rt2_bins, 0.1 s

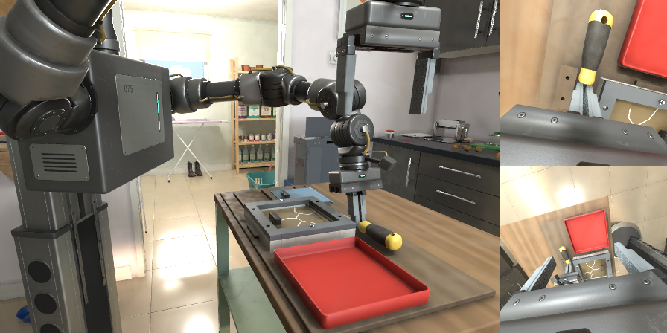R 604 -247 1205, 0 0 -100, -92 -40 0, 110. L 645 -24 937, 11 -21 -97, -90 -44 0, 5. Base. Camera 474 -670 1216, -12 97 -23, 99 12 0

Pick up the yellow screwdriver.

0 128 128 128 128 128 128 0 126 126 141 124 126 128 254 128 128 128
